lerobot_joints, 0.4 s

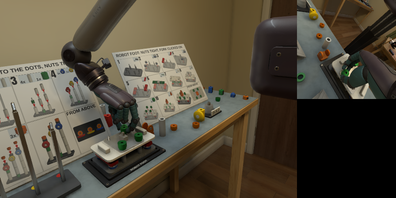R joints -1 75 29 70 146 -81 10, 494 99 75, 0 -1 -100, -88 -47 0, 14, tips 15 31 124, 23 59 124, 6 61 126, -10 42 56, -22 42 51. Torso joints 877. Base. Camera 53 396 329, 71 -63 -31, -68 -73 -6
{"j1.pos": -0.6, "j2.pos": 75.2, "j3.pos": 29.1, "j4.pos": 70.3, "j5.pos": 145.9, "j6.pos": -81.2, "j7.pos": 9.9, "grip.pos": 15, "thumb_x.pos": 15.3, "thumb_y.pos": 30.7, "thumb_z.pos": 124.2, "index_x.pos": 23.3, "index_y.pos": 58.9, "index_z.pos": 124.1, "middle_x.pos": 5.9, "middle_y.pos": 61.3, "middle_z.pos": 125.6, "ring_x.pos": -10.4, "ring_y.pos": 42.4, "ring_z.pos": 56.1, "little_x.pos": -21.7, "little_y.pos": 41.5, "little_z.pos": 51.1, "t1.pos": 876.5, "forward.pos": 0.0, "left.pos": 0.0, "turn_left.pos": 0.0}

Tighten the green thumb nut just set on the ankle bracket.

{"j1.pos": -0.3, "j2.pos": 75.4, "j3.pos": 29.4, "j4.pos": 70.1, "j5.pos": 146.4, "j6.pos": -81.1, "j7.pos": 10.5, "grip.pos": 0, "thumb_x.pos": 15.5, "thumb_y.pos": 46.0, "thumb_z.pos": 120.1, "index_x.pos": 22.0, "index_y.pos": 54.0, "index_z.pos": 123.3, "middle_x.pos": 5.6, "middle_y.pos": 52.9, "middle_z.pos": 122.3, "ring_x.pos": -10.6, "ring_y.pos": 42.7, "ring_z.pos": 55.9, "little_x.pos": -21.3, "little_y.pos": 41.5, "little_z.pos": 51.1, "t1.pos": 876.5, "forward.pos": 0.1, "left.pos": 0.2, "turn_left.pos": 0.0}
